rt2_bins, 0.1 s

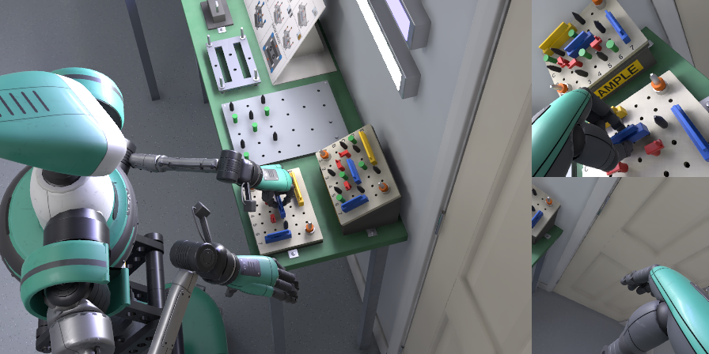R 350 -225 341, 0 0 -100, 100 0 0, 96, tips 15 -12 123, 21 106 124, 4 106 125, -13 107 122, -28 104 102. L 434 136 40, 3 0 -100, -99 -14 -3, 1, tips 15 -35 124, 16 -57 125, 7 -45 63, -10 -43 56, -22 -42 51. Base. Camera 336 -831 1652, 4 55 -84, 99 -14 -4

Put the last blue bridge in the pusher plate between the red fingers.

0 128 128 128 128 128 128 0 128 128 128 128 128 128 128 128 128 128 128 128 128 128 128 128 128 126 129 129 129 255 128 128 128 128 128 128 128 128 128 128 128 128 128 128 128 128 128 128
